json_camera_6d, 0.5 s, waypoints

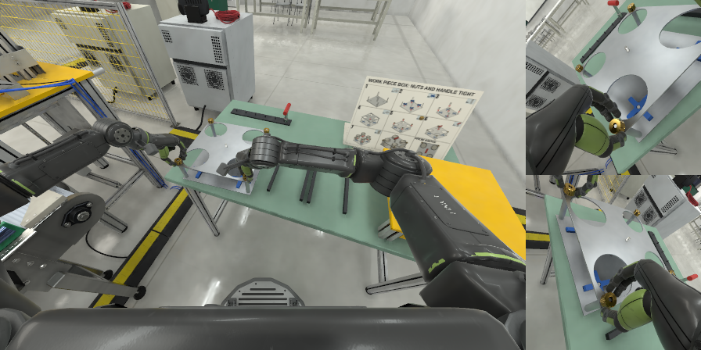R -56 2 614, 0 62 78, -46 -69 55, 25, tips 16 27 124, 24 67 125, 6 68 126, -9 40 62, -21 40 56. L -320 -57 658, -1 61 79, -51 68 -53, 24, tips 17 -28 124, 24 -66 125, 6 -68 125, -9 -40 59, -21 -40 54. Base. Head 0 52. Camera 592, 0 -62 -79
{"right": {"position": [-0.056, 0.002, 0.614], "rotation": [-0.887, 0.360, -0.287, -0.461, -0.694, 0.553], "gripper": 0.025, "thumb": [0.016, 0.027, 0.124], "index": [0.024, 0.067, 0.125], "middle": [0.006, 0.068, 0.126], "ring": [-0.009, 0.040, 0.062], "little": [-0.021, 0.040, 0.056]}, "left": {"position": [-0.320, -0.057, 0.658], "rotation": [0.862, 0.407, -0.303, -0.507, 0.683, -0.526], "gripper": 0.024, "thumb": [0.017, -0.028, 0.124], "index": [0.024, -0.066, 0.125], "middle": [0.006, -0.068, 0.125], "ring": [-0.009, -0.040, 0.059], "little": [-0.021, -0.040, 0.054]}, "base": [0.000, 0.000, 0.000], "head": [-0.001, 0.902]}

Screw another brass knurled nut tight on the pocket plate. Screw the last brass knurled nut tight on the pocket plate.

{"right": {"position": [-0.058, 0.002, 0.614], "rotation": [-0.234, 0.757, -0.610, -0.972, -0.188, 0.140], "gripper": 0.027, "thumb": [0.015, 0.025, 0.124], "index": [0.024, 0.068, 0.126], "middle": [0.006, 0.069, 0.126], "ring": [-0.009, 0.040, 0.065], "little": [-0.022, 0.040, 0.059]}, "left": {"position": [-0.320, -0.057, 0.661], "rotation": [0.959, -0.222, 0.174, 0.282, 0.757, -0.590], "gripper": 0.027, "thumb": [0.015, -0.026, 0.124], "index": [0.024, -0.068, 0.125], "middle": [0.006, -0.068, 0.125], "ring": [-0.010, -0.040, 0.064], "little": [-0.021, -0.040, 0.059]}, "base": [0.000, 0.000, 0.000], "head": [-0.001, 0.902]}
